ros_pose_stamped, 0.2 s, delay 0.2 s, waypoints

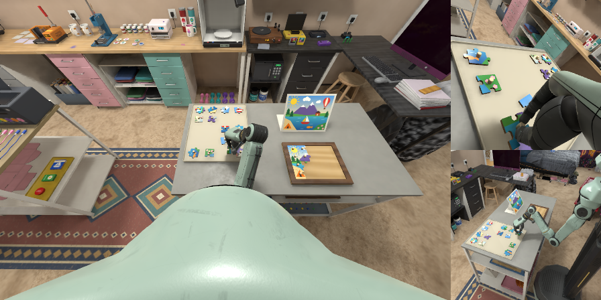R 553 -47 74, 0 0 -100, 82 57 0, 0, tips 19 44 148, 22 69 150, 8 52 81, -14 49 72. Base. Head 0 57. Camera 99 -18 755, 54 1 -84, 0 -100 -1
pose: {position: {x: 0.5533, y: -0.0466, z: 0.0738}, orientation: {x: 0.466, y: 0.885, z: 0.000, w: 0.000}}
gripper: {position: 0.0000}
thumb: {thumb_x: 0.0193, thumb_y: 0.0436, thumb_z: 0.1482}
index: {index_x: 0.0221, index_y: 0.0686, index_z: 0.1496}
middle: {middle_x: 0.0083, middle_y: 0.0522, middle_z: 0.0809}
ring: {ring_x: -0.0137, ring_y: 0.0489, ring_z: 0.0723}
base: {forward: 0.0000, left: 0.0000, turn_left: 0.000}
head: {pan: 0.000, tilt: 1.000}

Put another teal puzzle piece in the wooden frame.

pose: {position: {x: 0.5450, y: -0.0900, z: 0.0799}, orientation: {x: 0.534, y: 0.845, z: -0.003, w: 0.002}}
gripper: {position: 0.0005}
thumb: {thumb_x: 0.0206, thumb_y: 0.0545, thumb_z: 0.1449}
index: {index_x: 0.0236, index_y: 0.0572, index_z: 0.1458}
middle: {middle_x: 0.0083, middle_y: 0.0520, middle_z: 0.0781}
ring: {ring_x: -0.0137, ring_y: 0.0496, ring_z: 0.0702}
base: {forward: 0.0003, left: 0.0000, turn_left: 0.000}
